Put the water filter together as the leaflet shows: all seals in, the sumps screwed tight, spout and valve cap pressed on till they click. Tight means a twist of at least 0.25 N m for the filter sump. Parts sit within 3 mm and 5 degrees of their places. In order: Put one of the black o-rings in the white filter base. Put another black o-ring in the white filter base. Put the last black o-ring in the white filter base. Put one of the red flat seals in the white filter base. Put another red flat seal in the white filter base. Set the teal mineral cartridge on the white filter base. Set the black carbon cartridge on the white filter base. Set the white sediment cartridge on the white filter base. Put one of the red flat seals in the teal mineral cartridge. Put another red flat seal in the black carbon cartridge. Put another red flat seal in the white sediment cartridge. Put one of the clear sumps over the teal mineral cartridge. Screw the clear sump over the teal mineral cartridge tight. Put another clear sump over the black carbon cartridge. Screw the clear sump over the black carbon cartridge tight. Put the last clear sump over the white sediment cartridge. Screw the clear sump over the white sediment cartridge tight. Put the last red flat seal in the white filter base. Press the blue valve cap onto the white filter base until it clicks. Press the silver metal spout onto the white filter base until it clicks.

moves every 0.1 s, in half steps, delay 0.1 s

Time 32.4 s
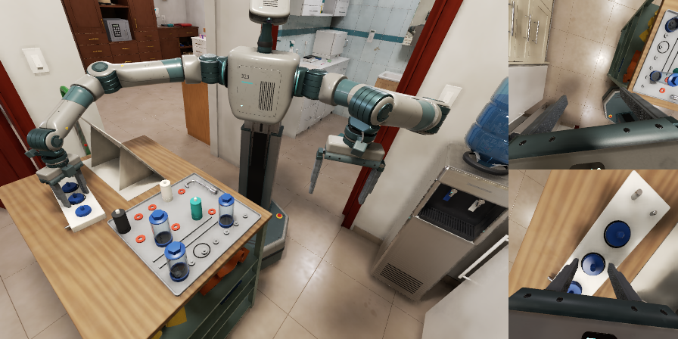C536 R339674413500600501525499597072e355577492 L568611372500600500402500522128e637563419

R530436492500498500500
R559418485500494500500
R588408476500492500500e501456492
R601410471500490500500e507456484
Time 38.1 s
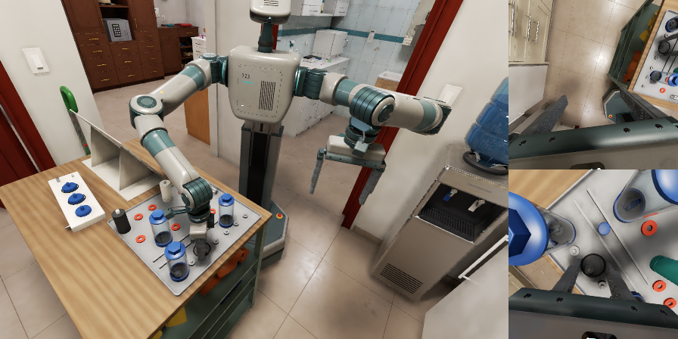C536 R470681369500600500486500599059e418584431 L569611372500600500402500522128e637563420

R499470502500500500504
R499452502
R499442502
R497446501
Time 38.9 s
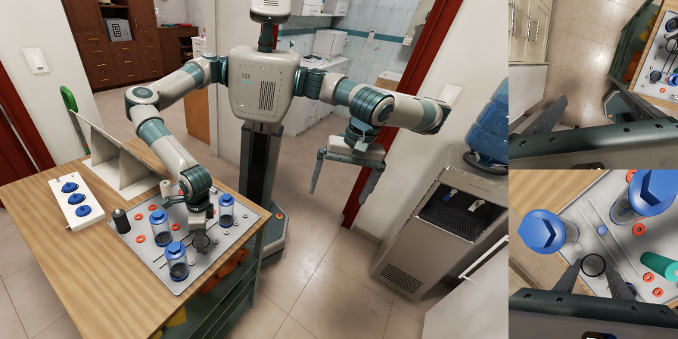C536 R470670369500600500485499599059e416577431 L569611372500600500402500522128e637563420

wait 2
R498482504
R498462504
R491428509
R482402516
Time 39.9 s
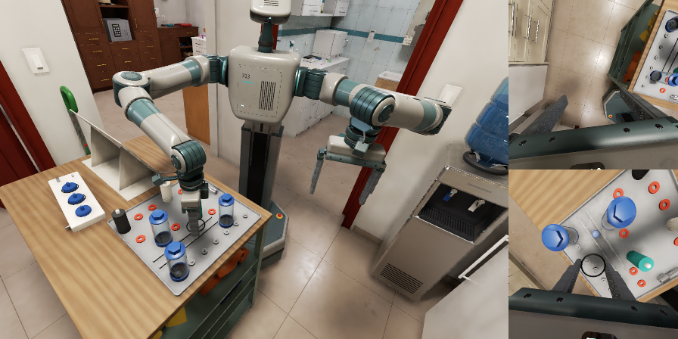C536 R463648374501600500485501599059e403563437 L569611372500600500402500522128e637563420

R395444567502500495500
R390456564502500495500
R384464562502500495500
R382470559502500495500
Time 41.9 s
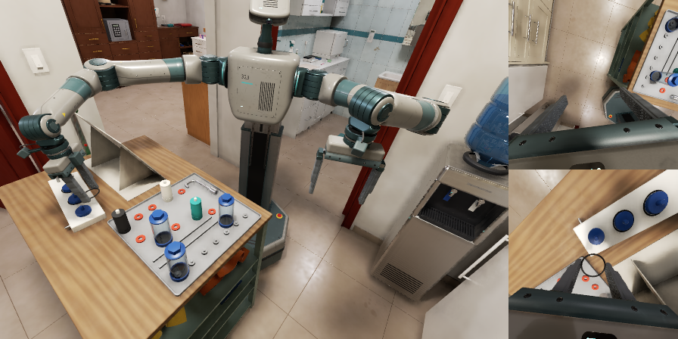C536 R363657400519598503485499599059e360574480 L568611372500600500402500522128e637563420

R446562493498500499500
R469552497
R487534499
R497518501
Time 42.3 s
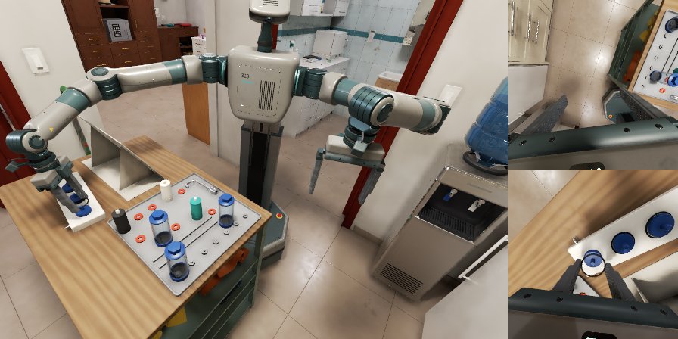C536 R353667399520598503485500599059e363579476 L568611372500600500402500522128e637563420

hold
hold
R502498501
hold
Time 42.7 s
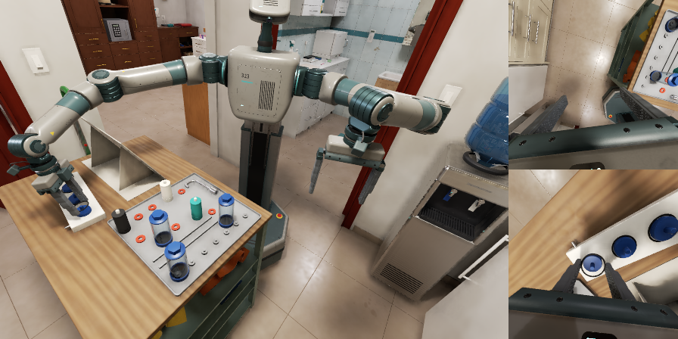C536 R353669398519598503485500599059e363580476 L569611372500600500402500522128e637563420

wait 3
R504498502
R505498502
hold
hold
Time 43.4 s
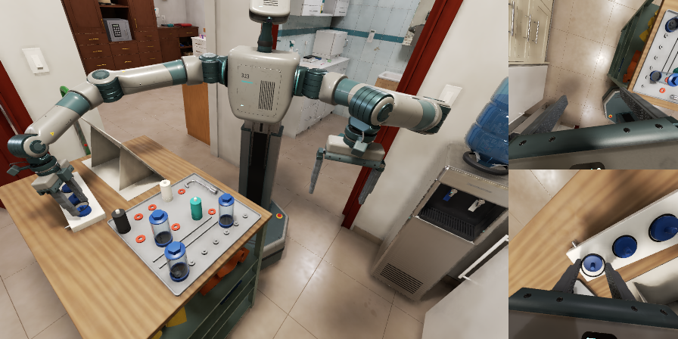C536 R353669398519598503485500599059e363580476 L568611372500600500402500522128e637563420

hold
R502502501
R504508502
R504512502
R504510502
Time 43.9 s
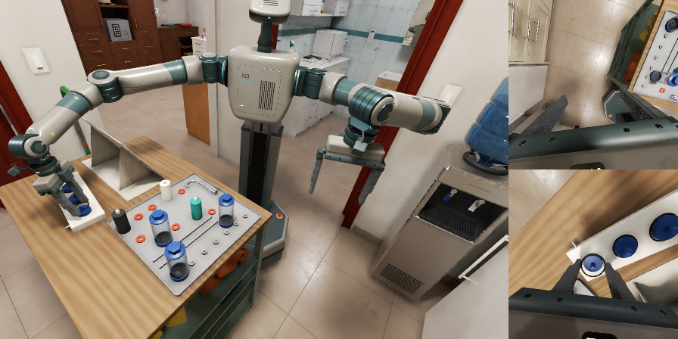C536 R354670398519598503485500599059e363580476 L568611372500600500402500522128e637563420

R505506502
R507502503499502502500
R507502503499502513500
R505504504497500521500
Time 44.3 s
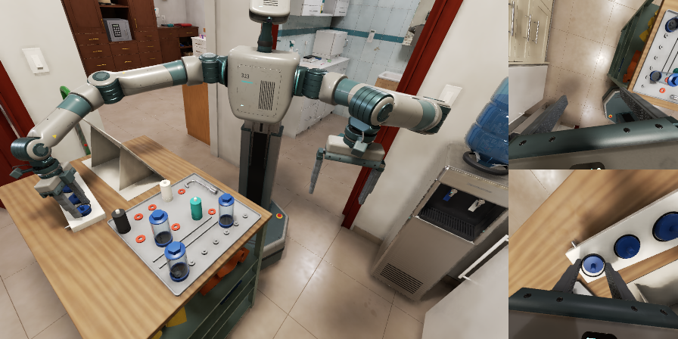C536 R354672398519598503485500599059e363581476 L568611372500600500402500522128e637563420

R504506502496500529500
R501508503496500529500
R501506503
R501506503
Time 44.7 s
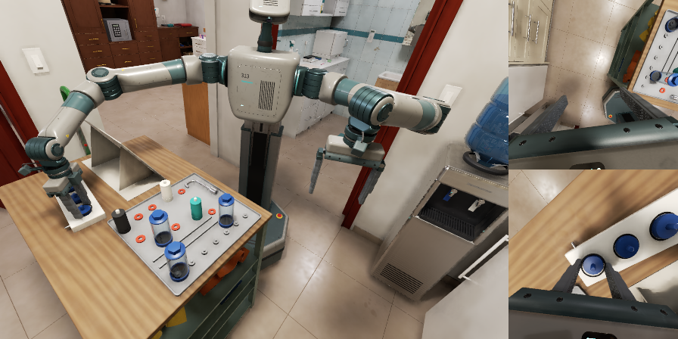C536 R354673398502600500486500599059e361578479 L568611372500600500402500522128e637563420

R501504503501500503500
hold
hold
hold
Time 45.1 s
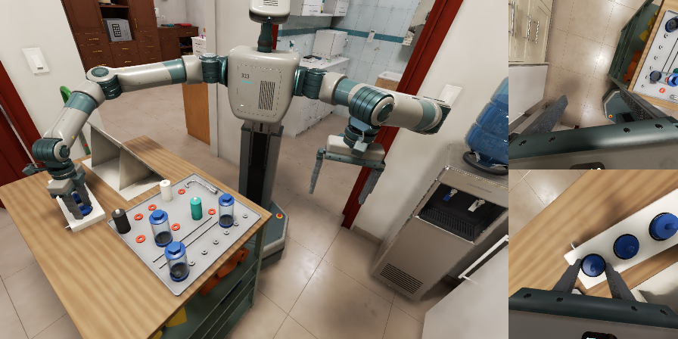C536 R354674398500600500486500599059e361578479 L568611372500600500402500522128e637563420

R501498503498500499515
R501498503498500499513
hold
hold
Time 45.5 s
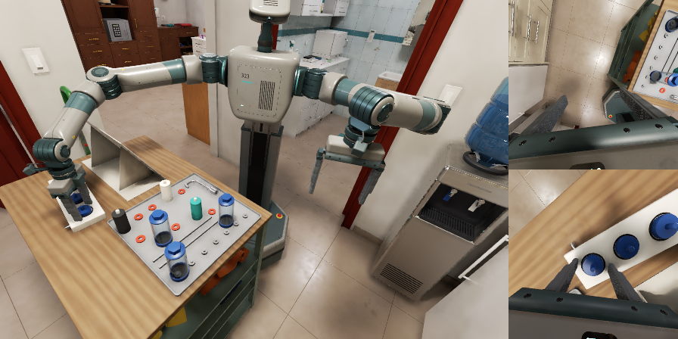C536 R354674398500600500486500599073e361578479 L569611372500600500402500522128e637563420

R502496501
R502482501
R504462500
R512426499500498500500
R523398493500496500495
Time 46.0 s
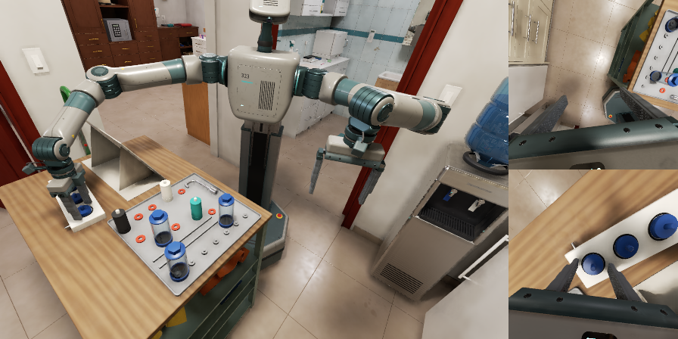C536 R354671398500600500486500599072e360576480 L568611372500600500402500522128e637563420

R549388485500492500500
R575398475502488501495
R603418465502484501500e524460456
R617436459502482501496e532464449
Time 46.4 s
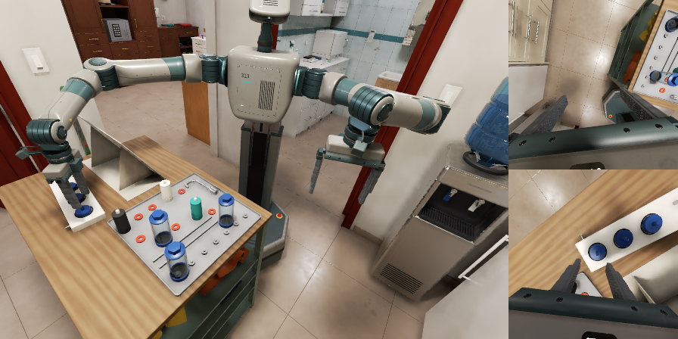C536 R363653395500600500480500598062e361568478 L568611373500600500402500522128e637563420

R624458457500482500500e537472442
R626476458501482498495 Le498500499
R627492456501482498500
R628502455501482498496
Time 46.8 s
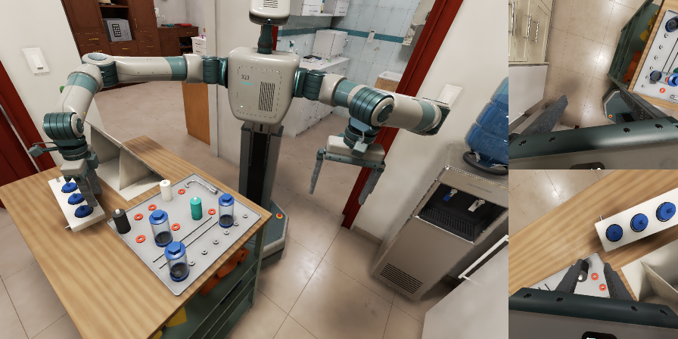C536 R382647389500600500471500596053e365564472 L569611372500600500402500522128e637563419

R628516455500482500500
R623526457500482500500
R603556465500486500500
R576586477498490499500
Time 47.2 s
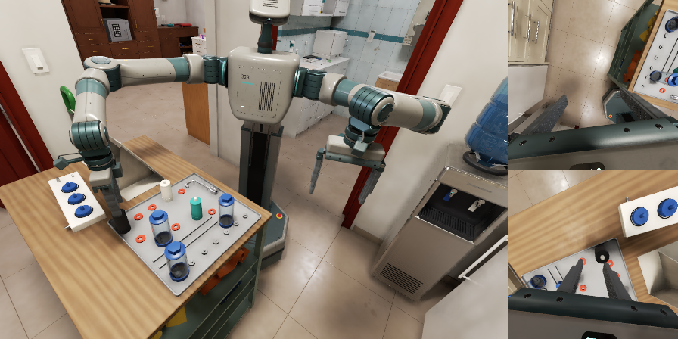C536 R403649381499600501461499592049e375565459 L569611372500600500402500522128e637562420

R545606487498494499500
R522604495498496499503
R509586500
R504564502498500499496
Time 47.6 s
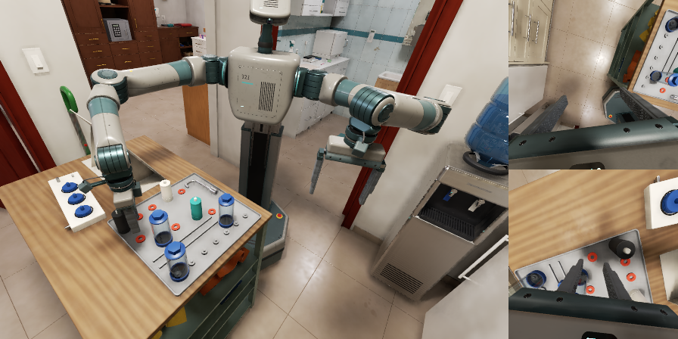C536 R414665377499600501457499590050e381573452 L569611372500600500402500522128e637562420

R499540502
R499520502
hold
hold
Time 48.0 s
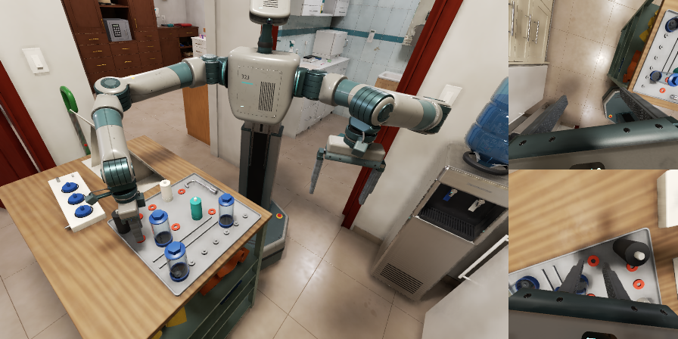C536 R414674377500600500457500590046e382579452 L569611372500600500402500522128e637562420

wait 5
R498498504
R497498503
hold
hold
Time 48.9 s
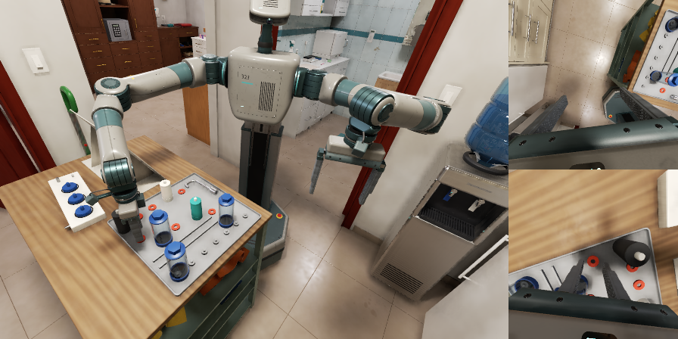C536 R414674377500600500457500590046e382579452 L569611372500600500402500522128e637562420

hold
R501510503
R501522503
R501532503
